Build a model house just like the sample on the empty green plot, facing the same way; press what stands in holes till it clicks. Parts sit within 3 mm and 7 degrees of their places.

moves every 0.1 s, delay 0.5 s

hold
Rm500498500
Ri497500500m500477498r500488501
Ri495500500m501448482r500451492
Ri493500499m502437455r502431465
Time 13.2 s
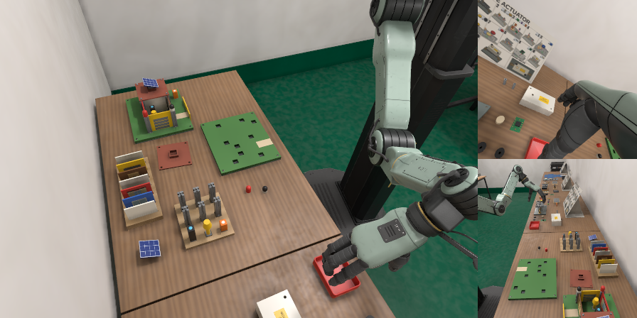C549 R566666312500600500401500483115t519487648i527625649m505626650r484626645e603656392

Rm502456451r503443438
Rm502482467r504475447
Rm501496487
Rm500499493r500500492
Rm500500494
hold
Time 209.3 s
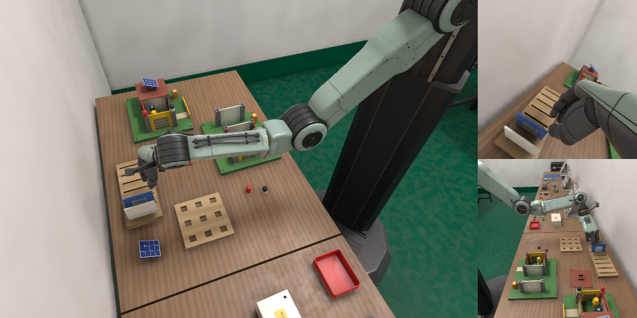C549 R431691388480598492462500593012t520540648i531571650m508571650r487548580e539639397

hold
hold
hold
R500503500
R500507500
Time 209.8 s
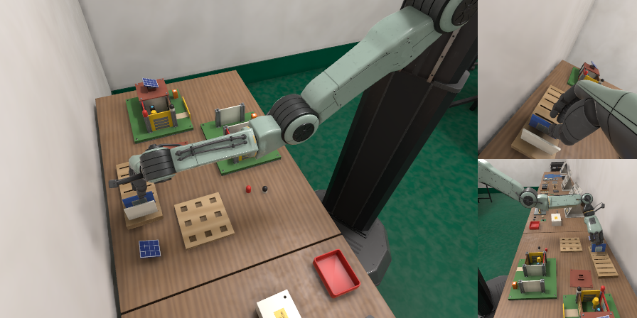C549 R428694385479597492464500593012t520540648i531571650m508571650r487548580e534632394

R500513499
R500517499
R500511500
R500503500
hold
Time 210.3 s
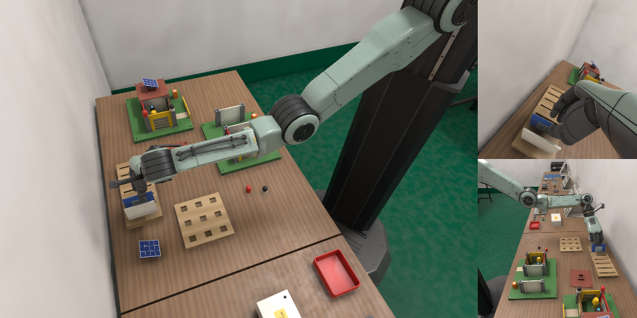C549 R428695385479597492464500593012t520540648i531571650m508571650r487548580e534632394

hold
Rt500503500i500496500m500497500
Rt500504500i500495500m500495500
Rt500504500i500494500m500495500
Rt500504500i500494500m500495500
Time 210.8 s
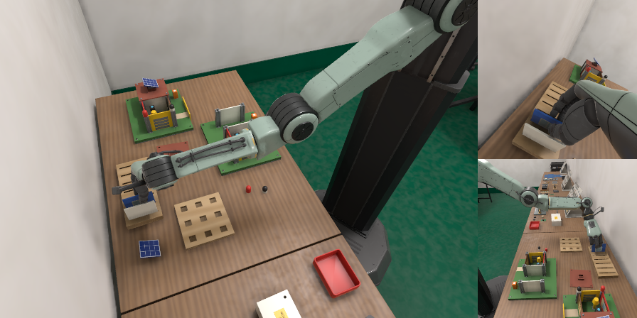C549 R428700385479597492464500593012t520540648i531571650m508571650r487548580e534631393

Rt500503500i500495500m500495500
Rt500501499i499498499m499499499
Rt501507498i498496498m499497498r500500498
Rt501513495i498494497m499495496r500500496
R500495500t501514495i499493497m500494497
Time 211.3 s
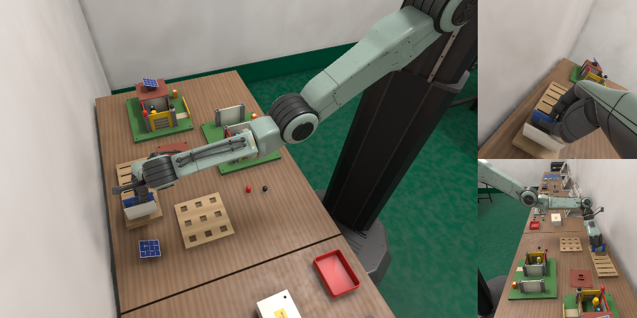C549 R428700385479597492464500593002t520544649i531566651m509566650r487548580e534631393

R500486500t501514495i499492497m500493497r500500496
R503479504r500500497
R509477510r500500497
R513477515r500501497
R515481518500496500500
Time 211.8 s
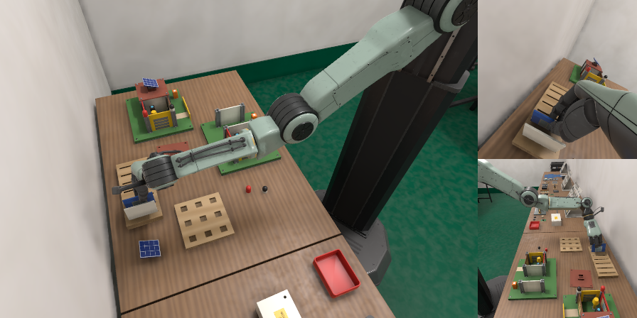C549 R428699385479597492464500593000t520546648i531564650m508565649r487548576e534631393

R517487521501491500500r500501497
R518491523502489499500
R520492526502487499500r500501497
R523493530501485499500
R526494532501484499500
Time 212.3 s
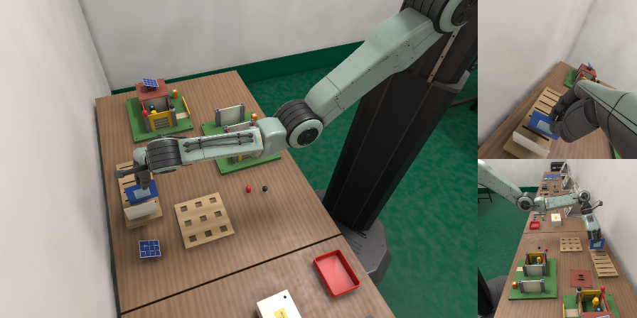C549 R434687391479597491460500592000t520546648i531564650m509565650r486549571e541641398

R528493533501483499500r500501499
R528494534501482499500
R528494534501482499500
R527494534501483499500
R527493535501483499500
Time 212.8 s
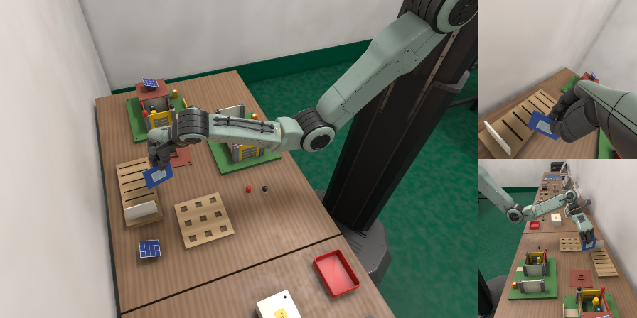C549 R445683405483598489439498579000t520546648i531564650m509565650r486550568e555657410

R528493535500482499500
R528494534500482500500
R528494534500483500500
R528493534499483499500
R527493534499482499500
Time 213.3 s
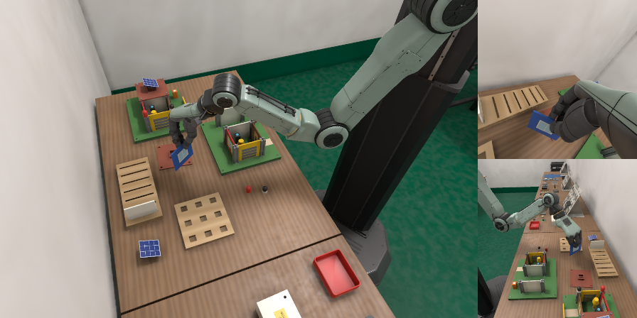C549 R461679424488598486416498554000t520546648i531564650m509565650r486551567e571666422

R527494534499482500500
R528494535499483500500
R528494535499483500500
R527493534499482500500
R527494535498482500500
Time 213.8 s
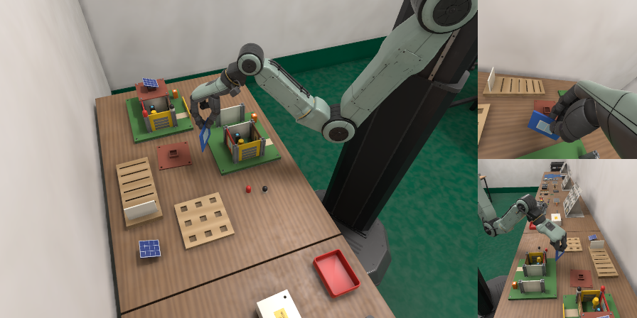C549 R477676442494598482403498523000t520546648i531564650m509565650r486551567e580669432

R527495535498482500500
R528496535498483499500
R527499534498485499500
R526503532499489499500
R520508525499494499500
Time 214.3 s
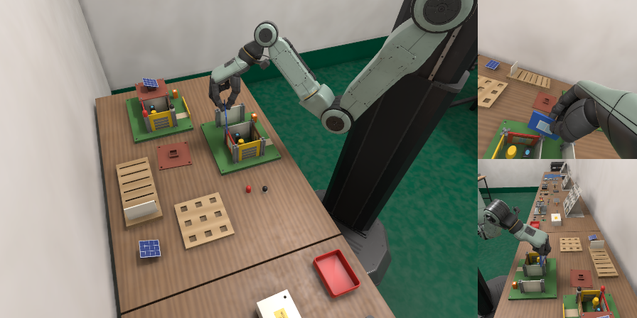C549 R492672461498598479401495489000t520546648i531564650m509565650r486551567e582668443

R511513514
R504512505
Rt502513496
R500501500
hold
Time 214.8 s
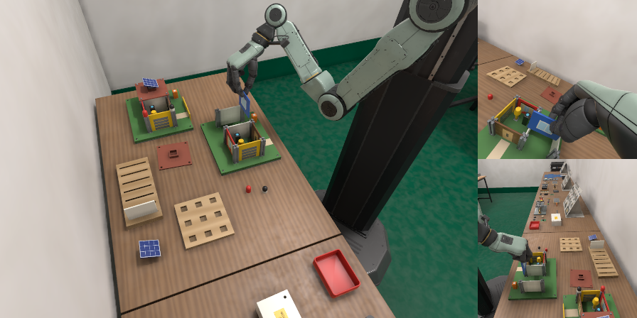C549 R507673479502597476406494466000t520546648i531564650m509565650r486551567e583666454

hold
hold
R500501500501503500500
R500502501501505501500
hold
R500501500
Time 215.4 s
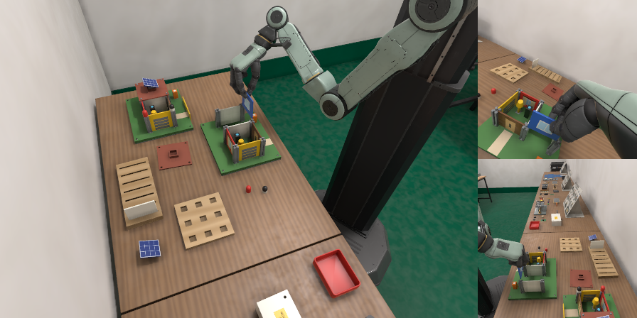C549 R508676479503597476406495466000t520546648i531564650m509565650r486551567e584666454

R500502500
R500502500
R500504500
R500506500
R500504500
